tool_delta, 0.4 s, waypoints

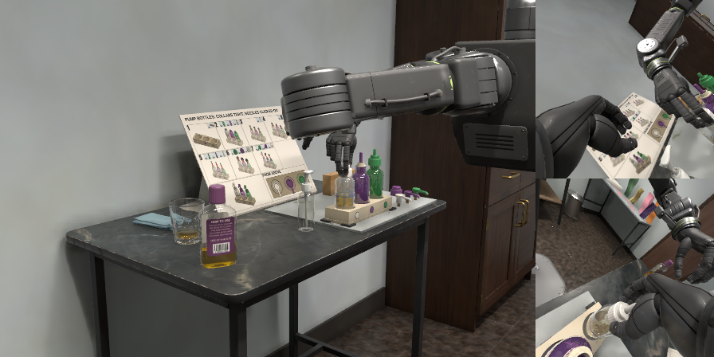R 192 255 1353, 0 100 0, -42 0 -91, 30, tips 13 18 105, 20 60 106, 5 61 106, -8 34 56, -18 33 50. L 84 174 1280, -8 77 64, 9 64 -76, 14, tips 13 -26 105, 17 -53 105, 4 -53 106, -11 -53 102, -23 -55 92. Base. Camera 397, 0 20 98, 100 1 0

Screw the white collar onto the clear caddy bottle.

R500500500501500500479t506546473i497476491m499476489r500500497l501500498 L500500500500500500499t500500500i500500500m500500499l500500500 B500500500
